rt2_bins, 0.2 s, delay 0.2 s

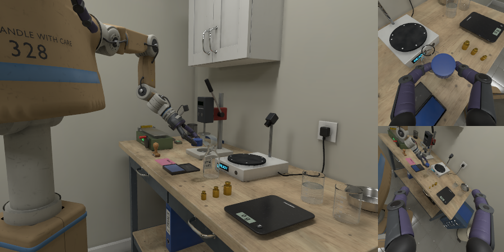R 277 -14 526, 21 87 -45, 93 -4 36, 126, tips 0 -74 146, 0 74 147. L 277 544 159, 77 -2 -64, -3 -100 0, 39, tips 0 33 146, 0 -23 146. Camera 558 -469 380, -29 94 -15, 95 30 1

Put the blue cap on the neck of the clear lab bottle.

0 128 128 128 128 128 128 0 128 128 128 128 128 128 129 137 130 127 128 129 207 128 128 128 128 128 128
